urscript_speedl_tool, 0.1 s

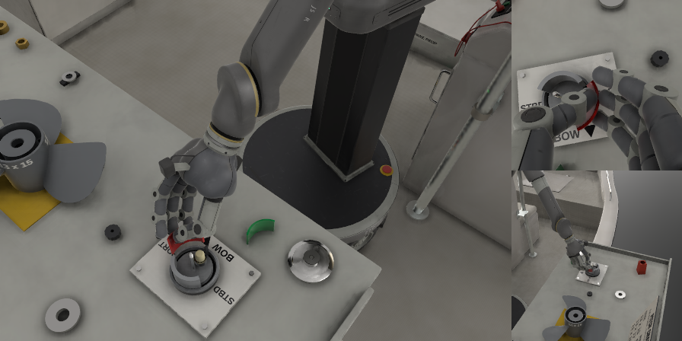R -129 727 392, -44 80 -41, -61 8 79, 0, tips 0 -11 175, 30 3 176, 0 11 179, -30 4 177. Camera 816, 1 82 58, 100 -1 0

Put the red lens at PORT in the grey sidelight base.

speedl(in_tool([-0.010, -0.011, 0.007, -0.17, 0.02, 0.02]), a=5)
rq_move(255)
set_thumb([0.000, 0.000, 0.000])
set_index([0.000, 0.000, 0.000])
set_middle([0.000, 0.000, 0.000])
set_ring([0.000, 0.000, 0.000])
